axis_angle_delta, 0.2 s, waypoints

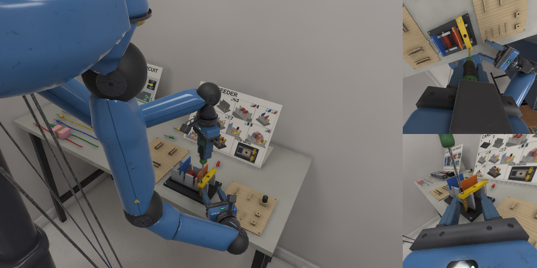R 410 -280 89, 67 74 -8, 74 -67 0, 50. L 432 -227 240, 0 0 -100, -51 -86 0, 30. Base. Camera -264 -582 855, 73 39 -57, 50 -86 5

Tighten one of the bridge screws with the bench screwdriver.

right position: 0.0 0.0 0.0; rotation: -0.43 0.55 -0.71 0.2
left position: -0.1 0.1 -0.2; rotation: 0.01 0.00 -1.00 49.7; gripper: 0.0
base: 0.0 -0.1 0.0
